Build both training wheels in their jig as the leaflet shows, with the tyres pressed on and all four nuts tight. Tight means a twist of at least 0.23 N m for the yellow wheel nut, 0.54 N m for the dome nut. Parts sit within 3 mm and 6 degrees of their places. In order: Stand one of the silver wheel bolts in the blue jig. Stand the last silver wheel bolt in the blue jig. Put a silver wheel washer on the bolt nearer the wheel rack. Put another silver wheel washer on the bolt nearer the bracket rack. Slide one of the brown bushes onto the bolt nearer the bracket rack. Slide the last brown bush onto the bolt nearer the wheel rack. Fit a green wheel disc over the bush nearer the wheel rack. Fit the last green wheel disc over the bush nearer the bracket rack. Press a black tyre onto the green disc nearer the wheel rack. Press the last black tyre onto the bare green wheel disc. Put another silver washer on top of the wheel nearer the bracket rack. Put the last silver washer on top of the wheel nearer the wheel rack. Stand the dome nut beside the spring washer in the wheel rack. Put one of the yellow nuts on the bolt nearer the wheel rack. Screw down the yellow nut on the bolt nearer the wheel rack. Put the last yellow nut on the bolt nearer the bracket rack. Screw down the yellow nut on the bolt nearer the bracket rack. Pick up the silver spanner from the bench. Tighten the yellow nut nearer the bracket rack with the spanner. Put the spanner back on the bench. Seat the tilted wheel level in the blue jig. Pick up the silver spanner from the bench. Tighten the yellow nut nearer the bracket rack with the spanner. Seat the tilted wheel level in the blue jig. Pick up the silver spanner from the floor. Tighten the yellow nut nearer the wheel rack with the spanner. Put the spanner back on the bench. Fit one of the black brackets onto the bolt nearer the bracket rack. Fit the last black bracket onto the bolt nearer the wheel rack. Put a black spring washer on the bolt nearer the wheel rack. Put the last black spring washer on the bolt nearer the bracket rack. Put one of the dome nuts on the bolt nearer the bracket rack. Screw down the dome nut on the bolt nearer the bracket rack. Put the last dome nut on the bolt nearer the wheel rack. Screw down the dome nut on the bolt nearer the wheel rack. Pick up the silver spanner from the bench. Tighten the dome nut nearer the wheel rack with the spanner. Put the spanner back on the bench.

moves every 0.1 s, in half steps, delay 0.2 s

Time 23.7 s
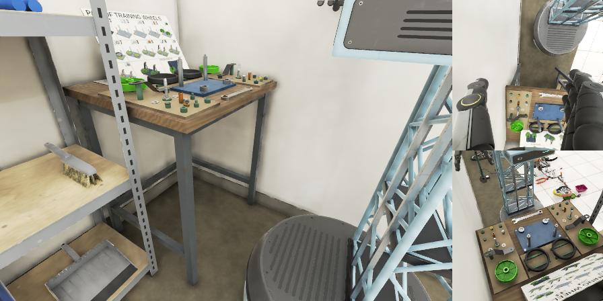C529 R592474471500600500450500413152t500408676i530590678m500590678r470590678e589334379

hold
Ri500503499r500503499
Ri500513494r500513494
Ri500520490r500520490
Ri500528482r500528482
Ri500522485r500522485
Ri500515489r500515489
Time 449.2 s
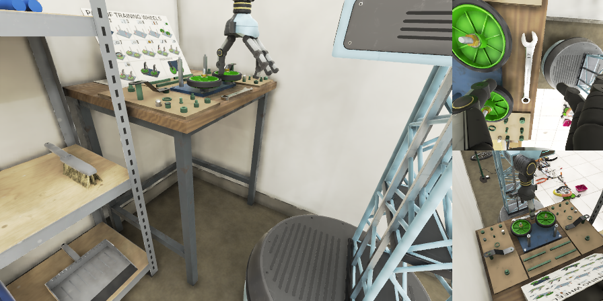C529 R514530459501600499584499446118t500426676i530625657m500567678r470625656e505368390

Rt500508500m500488500
R500502500t500509500m500488500
R502502500t500509500m500488496
Rt500509500m500488491
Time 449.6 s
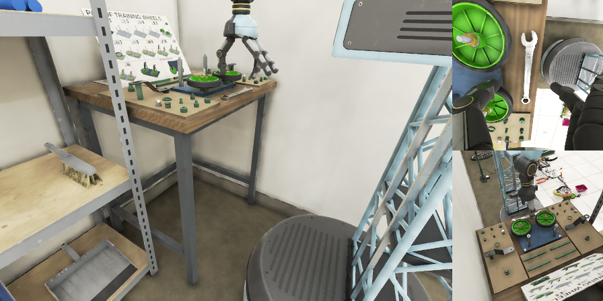C529 R514530459502600499584497446097t500434676i530625657m500554678r470625656e504369390

R500502500498500498500t500509500m500488486
R500504500t500509500m500490486
R498512500t500509500m500490491
R500520500t500510495m500490496e488514510
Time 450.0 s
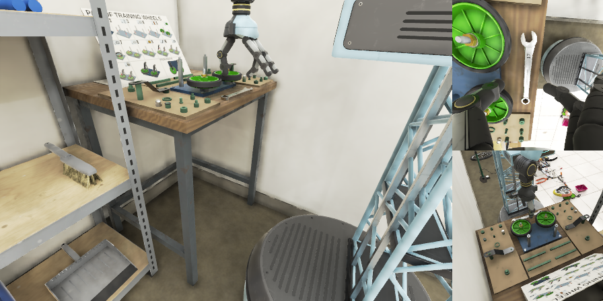C529 R514531459503600498584496446071t500443676i530625657m500537667r470625656e503370390

R500524500t500511490m500491499
R500524500t500511485
R500524500t500511485
R500524500t500510490
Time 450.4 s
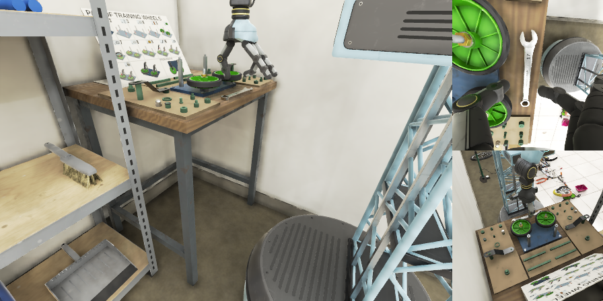C529 R514535458503600498584496446047t500456670i530625657m500526660r470625656e500373393

R500524500t500508495
R500524500t500507499
R500524500t500506501
R500522500t500497502i500499500m500498499r500499501
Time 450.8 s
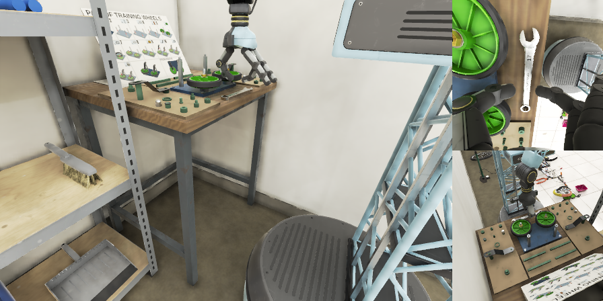C529 R514540459503600498584496446033t500468657i530625657m500524660r470625657e499376396

Rt500503501m500500499r500500501
R500504498t500502500i500501499m500501500
Ri500505496m500501500
Ri500505496
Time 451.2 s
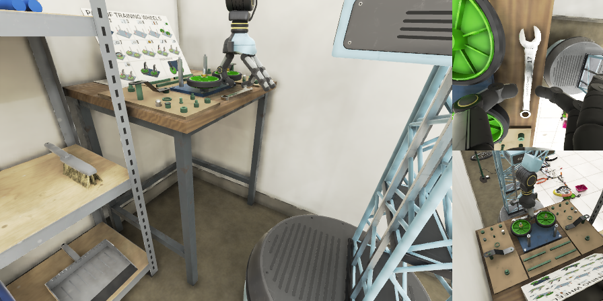C529 R514544459503600498584496446030t500470659i530621661m500524660r470625657e498378398

Ri500502498
R502504500r500501499
R504512503i500500499
R507520504
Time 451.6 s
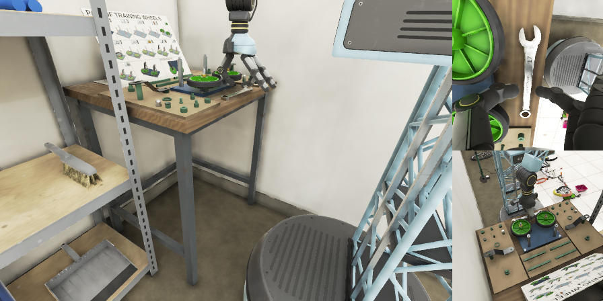C529 R514544458503600498584496446029t500473658i530624658m500524660r470623658e498378398

R507522504i500504496r500502498
R506518501
R502514500i500505496
R502510500i500505496
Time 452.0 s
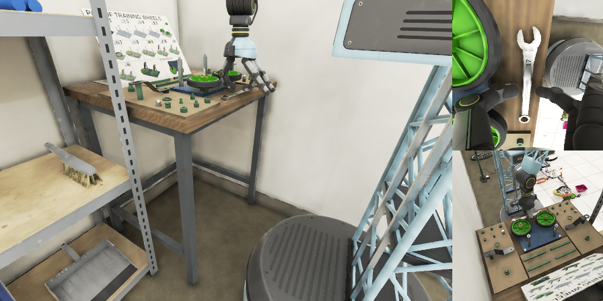C529 R515547459503600498584496446028t500473658i530621660m500524660r470623659e497380402

R500510500
R500508500i500501499
hold
hold
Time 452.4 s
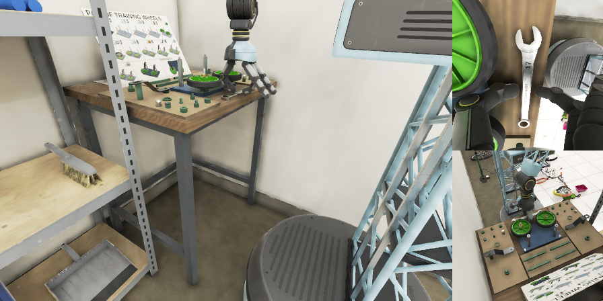C529 R515550459503600498584496446028t500473658i530624657m500524660r470623659e496381404

hold
Rt500504500i500501499m500497500r500502498
Rt500505500m500495500
hold
Rt500504500m500495500
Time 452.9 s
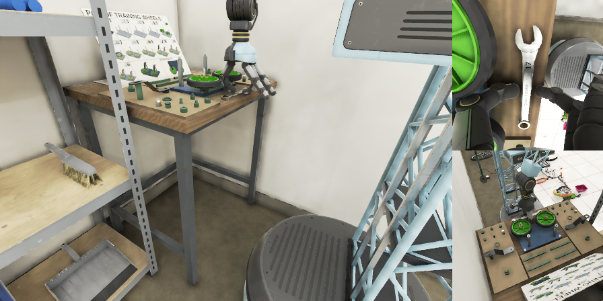C529 R515550459503600498584496446024t500475658i530623659m500522660r470622659e497381404

Rt500503500m500495500
Rt500503500m500495500
Rt500503500m500495500
Rt500500499m500495500
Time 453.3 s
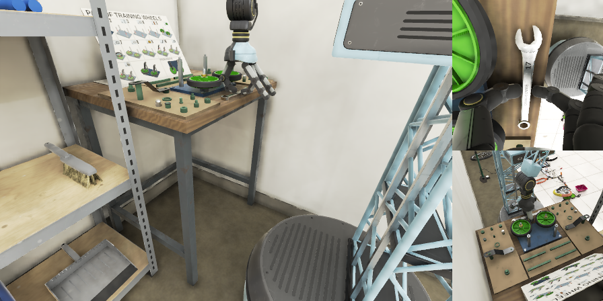C529 R515550459503600498584496446014t500479658i530623659m500517660r470622660e497381404

Rm500500501
Rt500501499i500501499m500498499r500502498
R500502500t500503498i500497503m500496497r500497502
Rt500503499i500493505r500494505
Rt500503499i500492506m500495498r500494505
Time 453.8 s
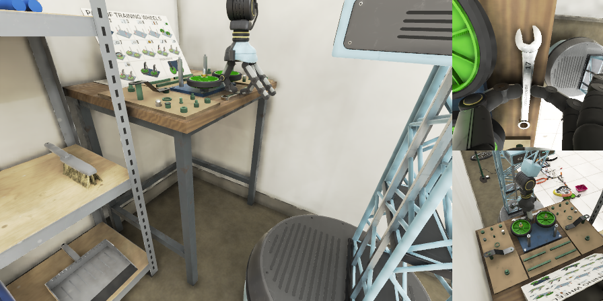C529 R516550459503600498584496446011t500479657i530622660m500514660r470620661e497381404

Ri500492506r500496503
Rt500503499i500492505
Ri500492505r500498502
Ri500493505r500498501
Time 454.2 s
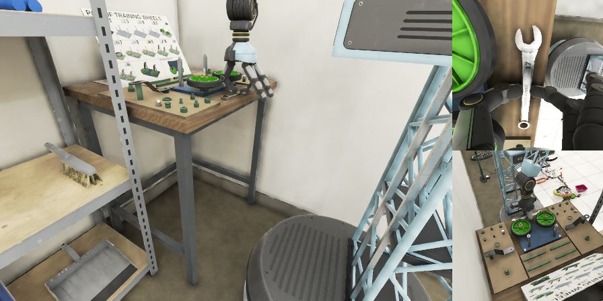C529 R516550459503600498584496446011t500480657i530612667m500514660r470613667e497381404

Ri500493504r500499501
R500500500i500499501r500502498
Ri500503498m500496498r500507495
R500498500i500507496r500508494
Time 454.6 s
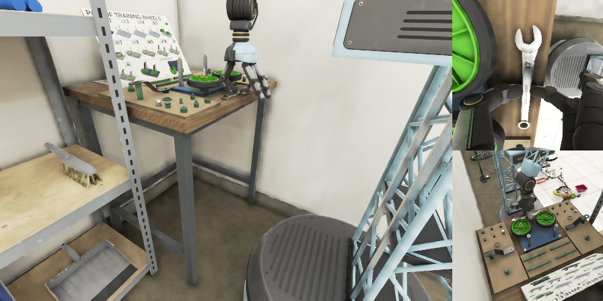C529 R516550459503600498584496446011t500480657i530604672m500514660r470609670e497381404

R500498500t500503499i500506496
R500492500i500504497m500495498r500505496
R500484500
R500478500t500505498i500499500m500493497r500503498
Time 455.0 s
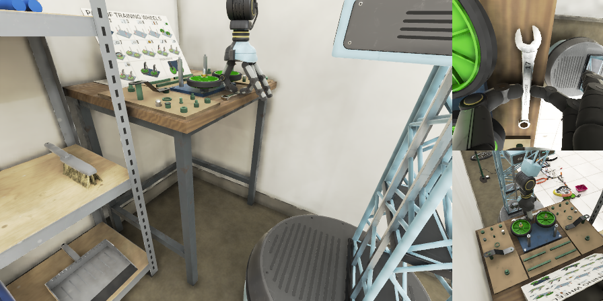C529 R516549459503600498584496446010t500480658i530611668m500514660r470614666e497381403

R500478500
R500478502t500506498i500496502m500492496r500500499
R500480502t500506497i500496503m500491495r500499501
R500488500i500495503m500490494r500497502
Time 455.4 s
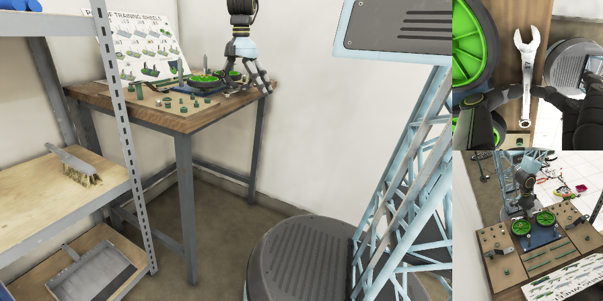C529 R516545459503600498584496446010t500481658i530609668m500514661r470615665e498378401

Rt500507497i500495503m500489494r500493505
Rt500507496i500495503m500488493r500496503
Ri500495503m500487493
Rt500508495i500495503m500486492r500503498
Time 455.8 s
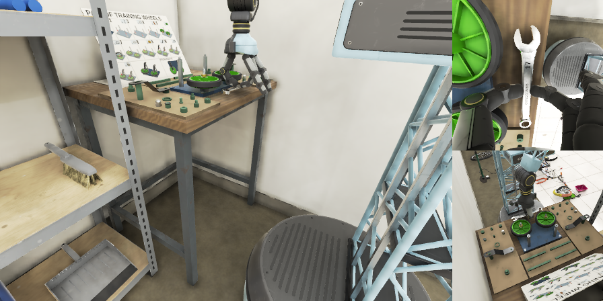C529 R515544459503600498584496446010t500481658i530604672m500514661r470607671e499377400

R500486500i500495502r500501499
R500464502i500495502r500499501
R500444502
R498438502e515470458
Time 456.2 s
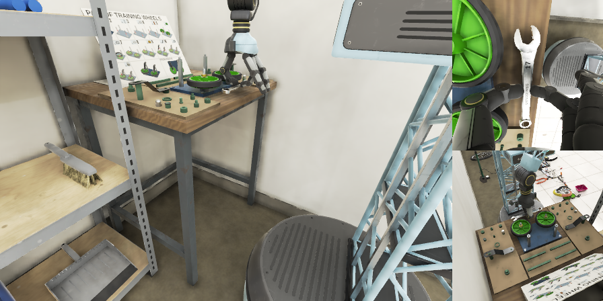C529 R516541459503600498584496446009t500481658i530597675m500514661r470608671e500375398

R499442506498494498500t500508496i500498501
R501448515497484495500
R504450519495474493500
R506450522495472493500
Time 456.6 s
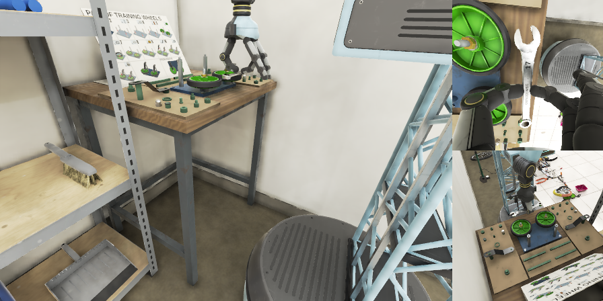C529 R515529460504600497587495450009t500481658i530596676m500514661r470609670e503370391

R504450519495472493500
R502452519496472491500
R504462521497468493500
R504478521499466496500
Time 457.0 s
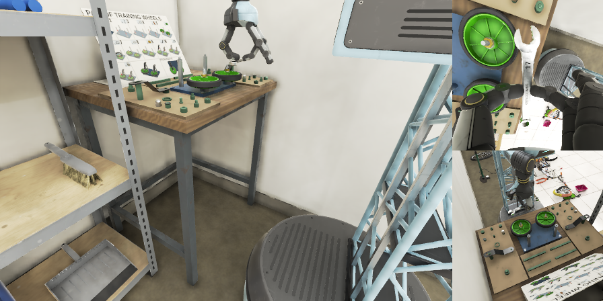C529 R517519465510599496594489469009t500481658i530595676m500514661r470609670e505367388

R506492522498464498500
R503498523500462500500m500485491r500499501
R503498523500462500500
R505498524500462500500
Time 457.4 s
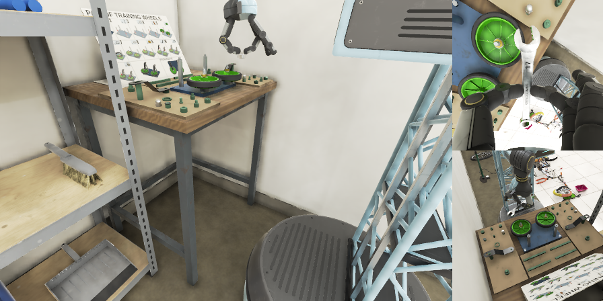C529 R517516469513599498599487494009t500481658i530595676m500514661r470609670e508365390

R505498524500462500500
R503498523500462500500
R505496524500464500500
R505498524502464500500
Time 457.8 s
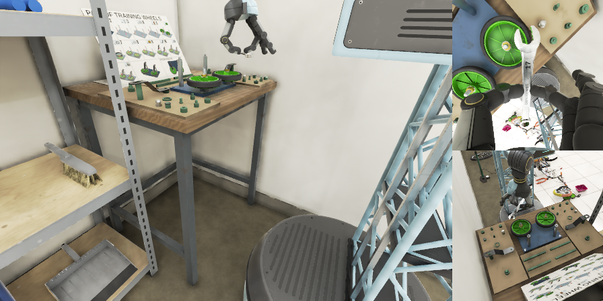C529 R518516474513599501597487521009t500481658i530595676m500514661r470606672e512363394

R505498524502464500500
R506496522500462502500
R505494524500462500500
R505496524500462500500
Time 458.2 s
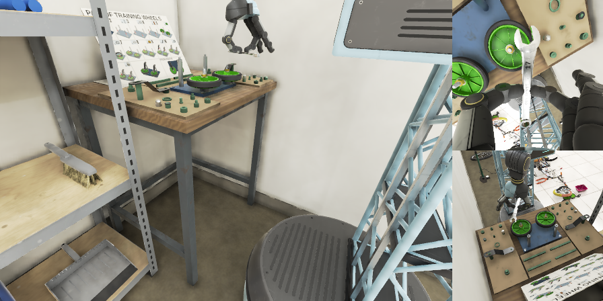C529 R519515479512599505588487546009t500481658i530595676m500514661r470606672e516361398

R503498523500462500500
R505498524500464500500
R507496524500464500500
R505496524502464502500
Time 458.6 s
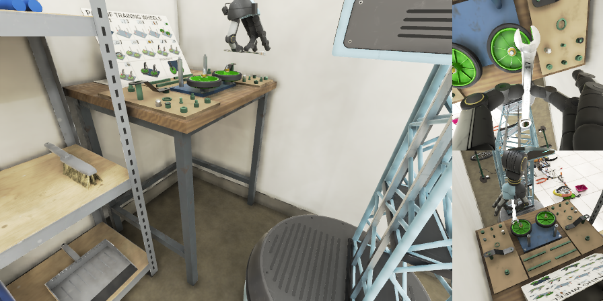C529 R520515484511599507572487568009t500481658i530595676m500514661r470606672e520359403

R505496524502462502500
R506498522500462500500
R505498524500462500500
R505498524500464500500
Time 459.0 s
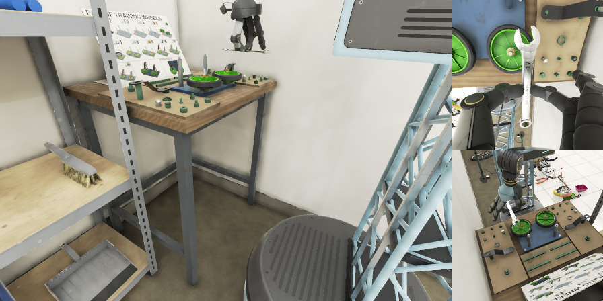C529 R522515489508599510552487585009t500481658i530595676m500514661r470606672e526358408

R503498525500464500500
R495498524500462500500
R489500522500462500500
R491502525500462502500
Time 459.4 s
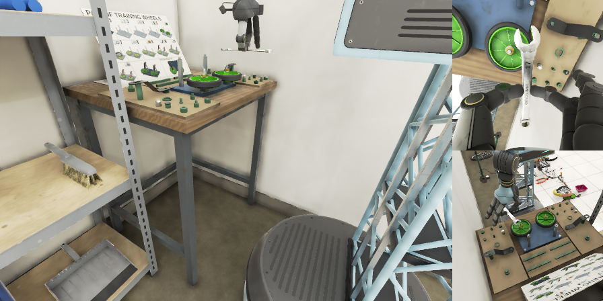C529 R521514494505599512528487595009t500481658i530595676m500514661r470606672e531357413

R489502524500462502500
R489500524500462500500
R489500522500462500500
R489500524500462502500
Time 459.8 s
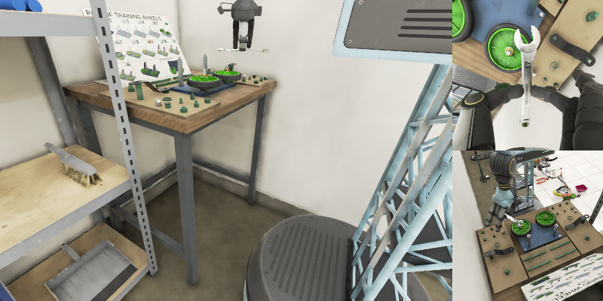C529 R519515499502599512501488599009t500481658i530595676m500514661r470606672e535357419

R491502527502464502500
R491502525502464500500
R487500522500462500500
R489500522500462500500
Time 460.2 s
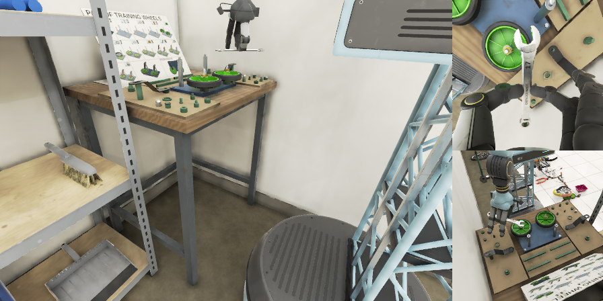C529 R517516504498599513474487596009t500481658i530595676m500514661r470606672e539358424

R489500524500462502500
R489500524500462502500
R489500524500462500500
R489502522500462500500
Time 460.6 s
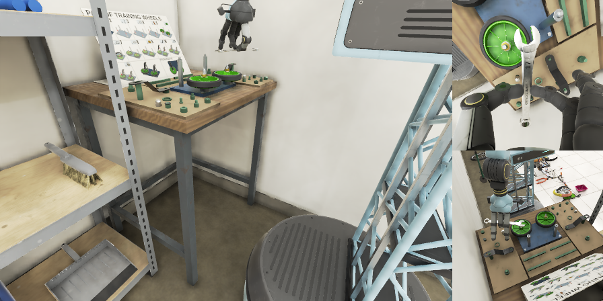C529 R514516509495599511449488585009t500481658i530595676m500514661r470606672e544359430

R489502522500462500500
R491502525500464502500
R491500527500464502500
R489500524500462502500e515514526
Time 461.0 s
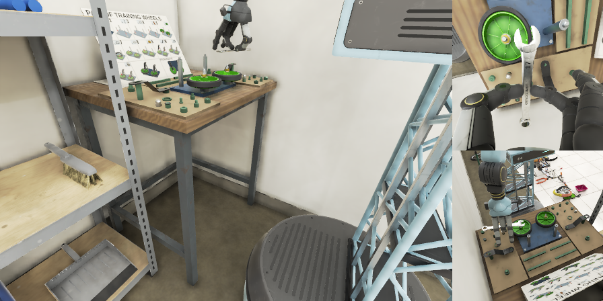C529 R512516514492599509428488569009t500481658i530595676m500514661r470606672e548361436

R491510516500462500500
R493530507502464500500
R496544499502464500500
R500548498500464502500
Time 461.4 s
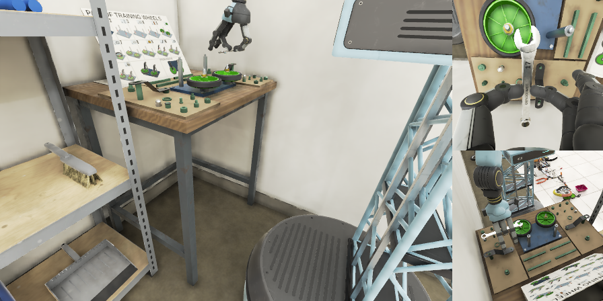C529 R510519517490599507413488547009t500481658i530595676m500514661r470606672e550365442

R501544496500472502500
R500536498500486500500
R498528498
R498526500
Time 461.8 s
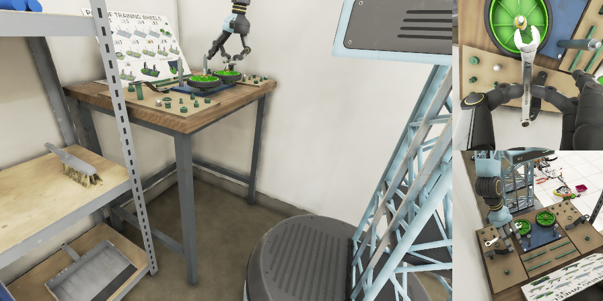C529 R510528517488599505405487529009t500481658i530595676m500514661r470606672e552370449

R500520500
R502510500
hold
R500498498
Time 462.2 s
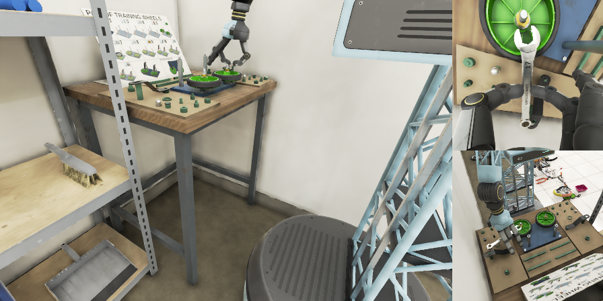C529 R509532517489599505405488529009t500481658i530595676m500514661r470606672e551372451

hold
hold
R501500496501500504500
R503502495500500508500
R504500493500500508500
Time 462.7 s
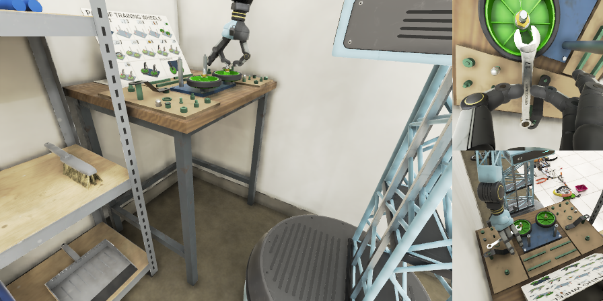C529 R509532517488599505405487529009t500481658i530595676m500514661r470606672e552372451

R501498494
R500498492
R500500492
R502500492
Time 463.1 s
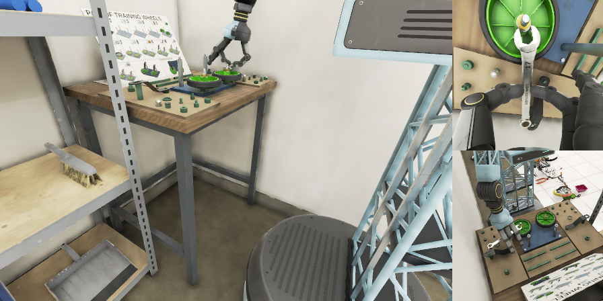C529 R510533515484599506406483529009t500481658i530595676m500514661r470606672e555371451

R500500492
hold
hold
hold
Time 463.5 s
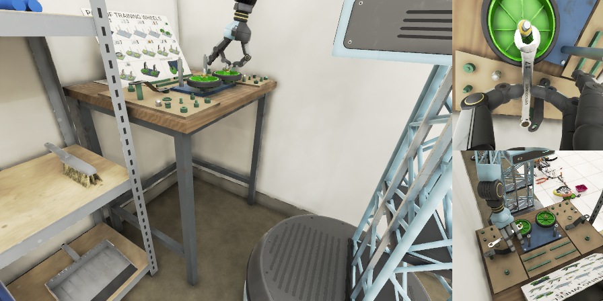C529 R510533514484599505406483529009t500481658i530595676m500514661r470606672e555371451

R501498496
R502498492
R500498492
R500498492
R500500490
